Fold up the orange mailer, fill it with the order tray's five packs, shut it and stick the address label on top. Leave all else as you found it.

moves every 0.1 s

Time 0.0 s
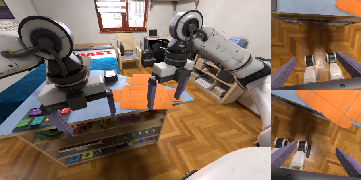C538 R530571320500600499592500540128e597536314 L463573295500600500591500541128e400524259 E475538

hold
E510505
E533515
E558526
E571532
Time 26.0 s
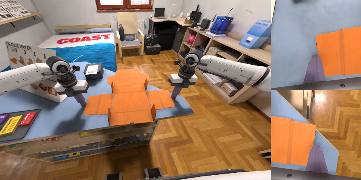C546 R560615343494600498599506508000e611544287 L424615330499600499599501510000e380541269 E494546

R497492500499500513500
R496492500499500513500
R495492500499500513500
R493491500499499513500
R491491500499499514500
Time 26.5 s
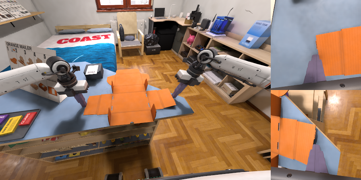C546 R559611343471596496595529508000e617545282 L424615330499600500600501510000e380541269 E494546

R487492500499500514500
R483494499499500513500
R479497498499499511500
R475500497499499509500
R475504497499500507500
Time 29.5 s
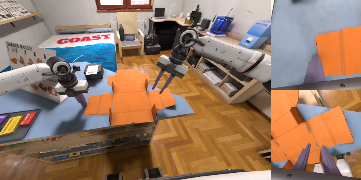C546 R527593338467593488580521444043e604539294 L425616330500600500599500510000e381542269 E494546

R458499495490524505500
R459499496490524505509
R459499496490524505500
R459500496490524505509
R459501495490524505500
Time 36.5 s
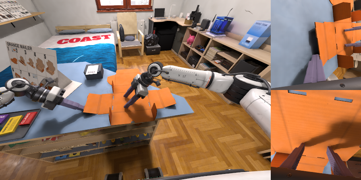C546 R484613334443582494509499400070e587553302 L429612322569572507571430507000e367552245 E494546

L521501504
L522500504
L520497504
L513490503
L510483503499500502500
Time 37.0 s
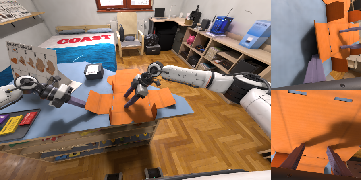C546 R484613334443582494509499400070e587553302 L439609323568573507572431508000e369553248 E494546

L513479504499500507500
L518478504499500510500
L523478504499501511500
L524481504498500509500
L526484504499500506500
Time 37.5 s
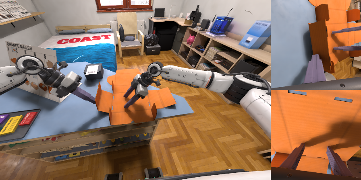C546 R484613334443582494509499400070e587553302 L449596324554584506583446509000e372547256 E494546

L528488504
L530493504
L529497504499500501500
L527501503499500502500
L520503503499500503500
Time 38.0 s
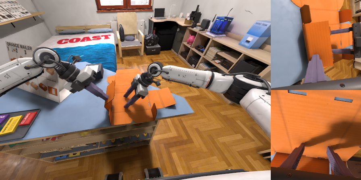C546 R484613334442582494509499400070e587553302 L464592326551586506585449509000e378546267 E494546

hold
L494503501499501501500
L475502499499501502500
L461504497499500505500
L456509494498500508500
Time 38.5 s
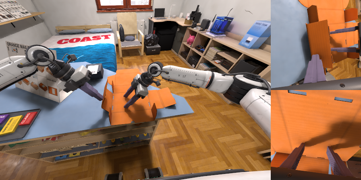C546 R484613334443582494509499400070e587553302 L454593325546589505588454509000e377545265 E494546

L461512486498500510514
L475510470498500514510
L494505463499500517520e496487496
L513501472502499519500
L527499484506499519518
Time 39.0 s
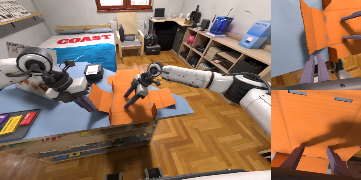C546 R484613334443582494509499400070e587553302 L450595310518598507598481510012e374540262 E494546

L535498493508499519500
L537500498507499517514
L534507500506499514500
L525516500505499510486
L514526500502500505500
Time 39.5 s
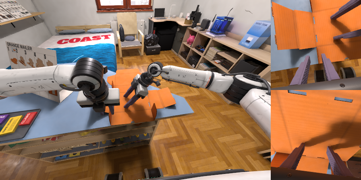C546 R484613334442582494509499400070e587553302 L466598308492598520599506511036e397537285 E494546

L505527500500500501464
L501516501
hold
L500501501
hold
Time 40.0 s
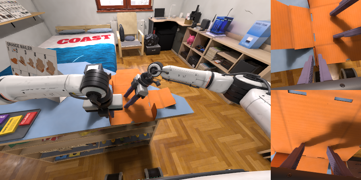C546 R484613334443582494509499400070e587553302 L468605308491598520599507511005e399541286 E494546

hold
hold
hold
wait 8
L496498504492500493504
L494496507484499486500
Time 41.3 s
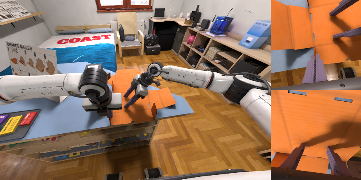C546 R484613334442582494509499400070e587553302 L468605308492598519599506510002e396541284 E494546

L495495508482498489500
L497496508482499496500
L499497508481500498500
L499497509482500498500
L499498510482500498500
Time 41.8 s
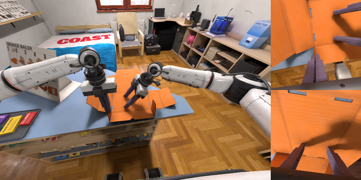C546 R484613334442582495509499400070e587553302 L466602312508598483599495512002e398543285 E494546

L499499510481500498500
L499500510482500498500e525497513
L498501510483500499500e527489513
L498503515490499500500e524488511
L497506519497498501500e518495507
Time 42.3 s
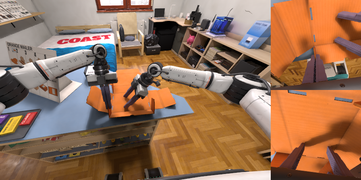C546 R484614334442582495509499400070e587553302 L466601316511586450599496513002e413541292 E494546

L496509524502498502500e515497505
L496513526504498503504e515499504
L496516524
L496519522504498503500
L496521519503498503500
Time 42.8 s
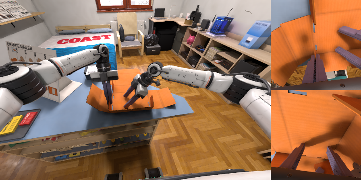C546 R484613335442581495508500400070e587553302 L464604326510584447599498515002e424541296 E494546

L497522517504499503500
L498517511
L498511506502499502522
hold
hold
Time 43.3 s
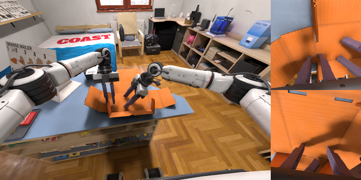C546 R484613334442581495508499400070e587553302 L464610330508586449599500516024e429543296 E494546

hold
L499502505502500501503
L498502519508501501500
L497502534514501501503
L496500541516501501500
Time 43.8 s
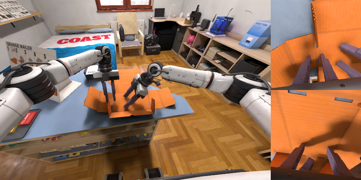C546 R484613335442581495508499400070e587553302 L463610337506591460599500515030e429541296 E494546

L495499542517502502503
L494498542517502502500
L495498542517501501493
L495498543517501501500
L495499540516502501500
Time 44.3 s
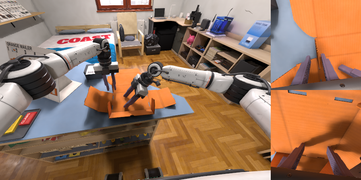C546 R484613335442581495508499400070e587553302 L460608360503599490599498512033e431537297 E494546

L497500525511501501504
L498501510504500501493
hold
hold
L500502500500500499504
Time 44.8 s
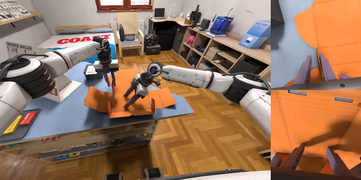C546 R484613335442581495508499400070e587553302 L460608366502600500599498510026e431536297 E494546

L500502501500500499504
L500501501500500500493
hold
L499502501499500500493
L499502501499500500496
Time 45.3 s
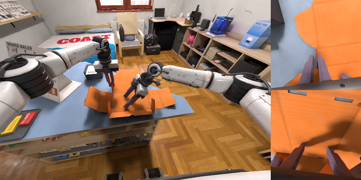C546 R484613335442581495508499400070e587553302 L460608366502600500599498510012e431536297 E494546

L500502501
hold
hold
L500502501500500500497
hold
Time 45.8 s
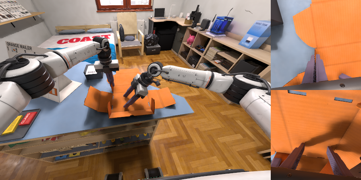C546 R483613335442581495509500400070e586553302 L460608366502600500599498510003e431536297 E494546

hold
hold
L496500501505500501497
L496498500511500502500
L496496500514500502500
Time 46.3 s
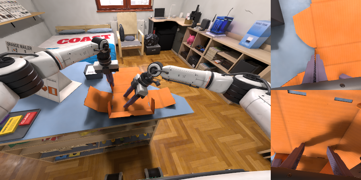C546 R483613335442581495508500400070e587553302 L461607365502600508600498510002e422534295 E494546

L496496499516500503504
L497495497519500503500
L497495496520500503500
L497495495519500503500
L498496494518500503500
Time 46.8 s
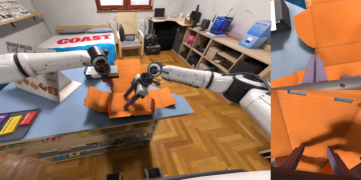C546 R483613335442581495509499400070e587553302 L461603362498591542600498509003e404530288 E494546

L498497492516500502500
L499498488508500501500
L500499484501500501500
L502500480498501501500
L504502477
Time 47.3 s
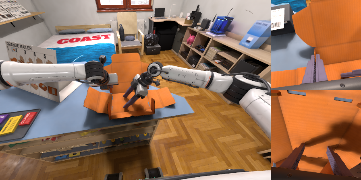C546 R483613334442581493510499401069e587553302 L460602356496582557600499510003e398529285 E494546

L505505477
L505509477496502501504
L505512478
R505513500500501498497 L505516477494502501500
R510498497500501497500 L505519479
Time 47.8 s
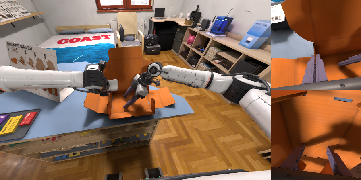C546 R483613334442581493511499401069e587553302 L462603348495581558600500509003e397529284 E494546

R518482493500502495493 L504520483
R524470492501501491500 L502517489
R528471492502500486496 L501514493
R529476492502500483500
R529478492501500482496
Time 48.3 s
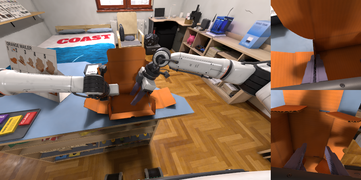C546 R495602329456590496509500400058e592541301 L463606344495582557600500509003e397531284 E494546

R530479492501500481500
R531482493501499482500
R534487494501499486500
R537492496501500490500
R537498499500500494500
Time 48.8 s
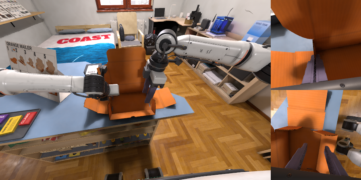C546 R515592325485599499509501400054e594530300 L463606343495583556600500508003e397531284 E494546

R531502500499500498503
R517503500
hold
R500501501
R500501501500500499503e500496500
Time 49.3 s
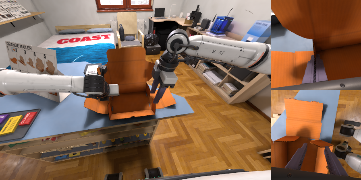C546 R523592325487599499509500400054e600530297 L463607343495583556600500508003e397531284 E494546

R500500501500500499503
R499500501500500500496
hold
hold
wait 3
R500502501
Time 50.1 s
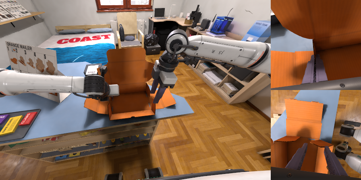C546 R523593325487599499509500400053e600530297 L463607343495583556600500508002e397531284 E494546

hold
hold
hold
R502505500500498500500 L500507499498501500490
R503509498500497500500
R501511498
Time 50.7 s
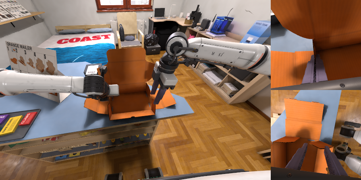C546 R524595325487599499511500401053e601531297 L463607343496583556600500508003e397531284 E494546

R499510500
R499509503
R499508507 L501507499
R499507512502500500500 L501508498
R498507515504500500500 L501509496
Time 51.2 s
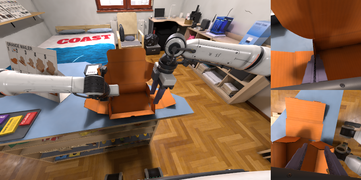C546 R523595327487599498512500401054e600531297 L463607343495583556600500508002e397531284 E494546

R498508517504501500500 L501511494498500500500
R497509516504501500500 L501512493
R497509515505500500500
R498509515506500500500
R498510515508500500500
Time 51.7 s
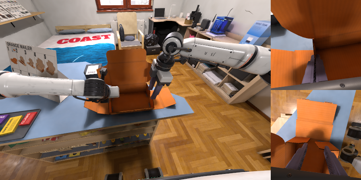C546 R522596335486599506511508401053e598532299 L463608342495582558600500509002e397532284 E494546

R498510514509500501500
R499510513511500501500
R500509512512500501500
R500508506508500500500
R501507501
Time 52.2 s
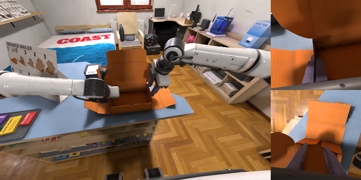C546 R521597342484596523510525404052e600533297 L463608342495582557600500509002e397532284 E494546

hold
hold
R501511499491500498500
R501514499483500497500
R500515498483499498500
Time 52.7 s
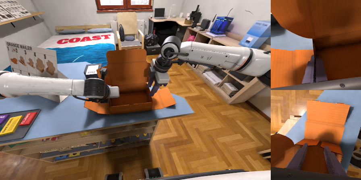C546 R521599342486598512510514401052e596533299 L463608342495582557600500509002e397532284 E494546

R500515498489499498492 L500508496497501500522
R501515499494500498500
L501507498
R502516500
L501503497496500500527
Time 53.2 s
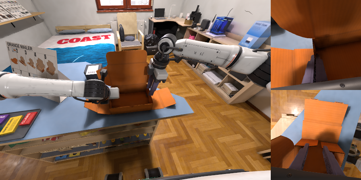C546 R521599343486599504511505401044e593534301 L463609342495582557600500508003e397532284 E494546

L499485492
L496467485495500499528
L487463485488500495500
L477473487481500491500
L472482490477500489500
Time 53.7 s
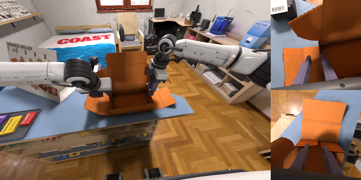C546 R521599342486599503511504401043e592534301 L457595335500590543600496508030e388524277 E494546

L471486492476501488500
L468486494477501487500
R501514499498500499500 L465485495479501486488
L462486499485501485500
L460489504493501483477
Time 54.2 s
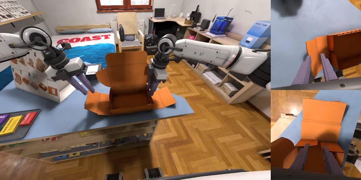C546 R521599342486599503511504401043e592534301 L441587331523597508597477511030e378526266 E494546

L463502506499501481500
L471517506501500480484
L489530505502500482500e491521484
L506537504503500485500e495520491
L520534503502500489500e500516500
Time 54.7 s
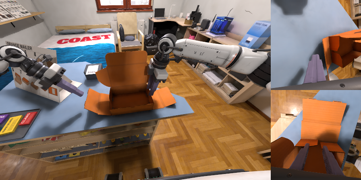C546 R521599342486599503511504401043e592534301 L428596333557582507581442510000e371537257 E494546

L525526504501500494500e503512504
L517515503500500498500
L506506502
hold
L500501501
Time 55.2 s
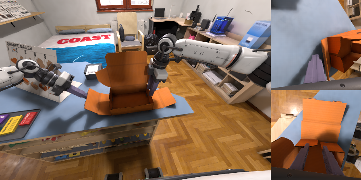C546 R521599342486599503511504401043e592534301 L435603334562578507578438509000e372540258 E494546

hold
hold
hold
L501501501
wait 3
L509501497500498500524
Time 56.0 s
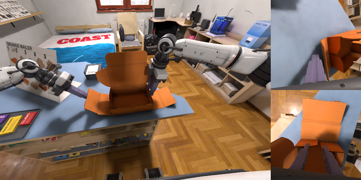C546 R521599342486599503511504401043e592534301 L435603334562578507578438509000e372540258 E494546

L518500493500496501531
L519493496499497506500
L518486501498499509536
L521485504498500507500
L523489505499501504514
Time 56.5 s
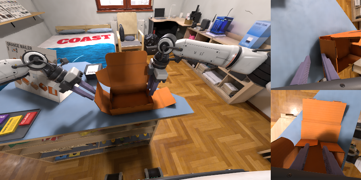C546 R520599342486599503511504401043e592534302 L447597333553584508583446513043e374536261 E494546

L525493506
L527497506500500500508
L527502505
L526505505499500500505e513498515
Re499501501 L524508504e513498514
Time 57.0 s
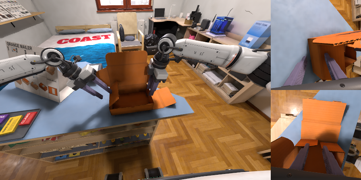C546 R521599342486599503511504401043e592534301 L461597335552585508584448514055e380535270 E494546

L522507505
L519507504500501502500
R502514499 L514508503499501506496
L508509502498500511500
L504510502497500514492
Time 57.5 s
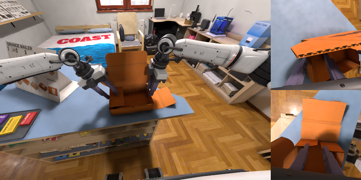C546 R520599342486599503511504401043e592533301 L468600336542590506589457514048e387533277 E494546

L501512502497500517500
L500514501497500518496
L499516501497500518500
L500519501496500517494
L498518501497500516500
